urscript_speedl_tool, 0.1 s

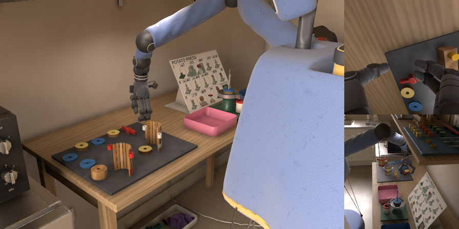R -154 572 1416, -9 99 9, 45 12 -89, 58, tips 0 -41 166, 15 40 167, -15 39 168. Base. Camera 645, 0 37 93, 100 0 0

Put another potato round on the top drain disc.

speedl(in_tool([-0.214, 0.036, 0.019, -0.01, 0.00, -0.15]), a=5)
rq_move(158)
set_thumb([0.000, 0.000, 0.000])
set_index([0.000, 0.000, 0.000])
set_middle([0.000, 0.000, 0.000])
set_base([0.000, 0.000, 0.00])
